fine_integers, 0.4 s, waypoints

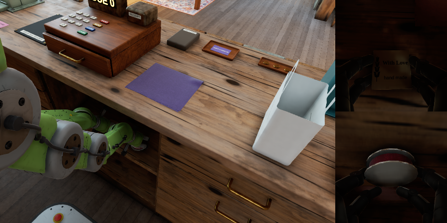R 588 -46 520, 57 6 -82, -10 100 0, 64, tips 18 -41 146, 18 40 147, -18 16 143, -18 -25 145. L 576 127 521, 61 1 -79, 2 -100 0, 54, tips 18 35 146, 18 -35 146, -18 -34 146, -18 36 146. Camera 51 -458 1414, 63 32 -71, 51 -86 7
58849,-4587,52033,-1232,25322,396,6432,1844,-4067,14615,1842,3965,14655,-1842,1568,14256,-1842,-2461,14514,57584,12716,52138,-29653,-233,-10181,5391,1842,3499,14635,1842,-3492,14625,-1842,-3421,14604,-1842,3579,14609

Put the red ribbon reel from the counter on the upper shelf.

58967,-4658,51903,-1237,25335,376,4985,1845,-2942,14511,1842,1691,14224,-1842,1559,14212,-1842,-1453,14220,57703,12690,51996,-29666,-255,-10170,3915,1842,2533,14445,1842,-1913,14337,-1842,-2011,14333,-1842,1955,14303
